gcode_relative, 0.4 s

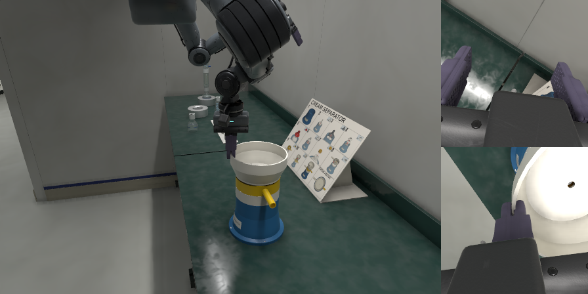R 152 -254 259, 0 0 -100, 97 -26 0, 2. L 574 334 501, 61 25 -75, 40 -92 2, 94. Base. Camera -40 -1040 642, 18 89 -41, 98 -21 -2

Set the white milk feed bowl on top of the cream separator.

T1 G91 G1 X0.0 Y-0.2 Z-2.4 A0.0 B0.0 C0.0 S0.0
